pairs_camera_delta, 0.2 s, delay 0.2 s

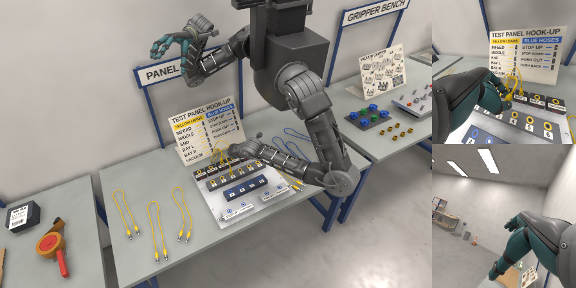R -151 -272 863, -24 97 -6, -59 -19 -78, 96, tips 15 -12 123, 21 106 124, 4 106 125, -13 107 122. L 119 55 1282, 27 40 88, 88 26 -39, 1, tips 19 -35 124, 23 -58 125, 7 -45 63, -10 -43 56. Base. Camera 1109, -9 -73 -68

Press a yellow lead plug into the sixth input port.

L: position x=+72 y=-35 z=+43 rotation rx=+15.5 ry=+8.3 rz=-4.1 grip=-1 thumb thumb_x=+6 thumb_y=-21 thumb_z=-9 index index_x=-2 index_y=+22 index_z=-11 middle middle_x=+0 middle_y=+0 middle_z=+0 ring ring_x=+0 ring_y=+0 ring_z=+0 | base forward=+0 left=+0 turn_left=+0.0
